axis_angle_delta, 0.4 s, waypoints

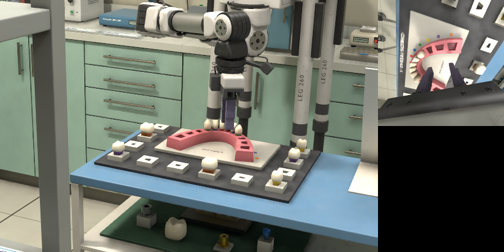R 740 171 97, -1 0 -100, 82 57 -1, 40. Camera 2031 738 554, -84 -44 -32, -47 88 3

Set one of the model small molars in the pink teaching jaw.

position: 8.8 13.2 -0.6; rotation: 0.00 -0.02 -1.00 22.8
